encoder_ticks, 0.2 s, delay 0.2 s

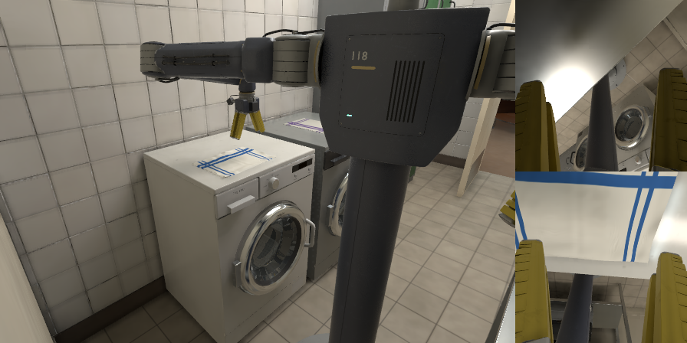R joints 92 78 101 128 -53 -95 -74, -216 -555 963, 0 0 -100, -97 25 0, 110. L joints 99 51 -78 122 -121 128 -118, 465 249 1171, 0 0 -100, 56 -83 0, 110. Camera 789 111 1319, -78 -48 -40, -52 85 -1
3100,2938,3199,3505,1439,972,1203,110,3171,2625,1157,3438,670,3509,704,110

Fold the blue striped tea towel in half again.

3108,3000,3232,3430,1420,1032,1179,70,3171,2625,1157,3439,670,3509,704,110
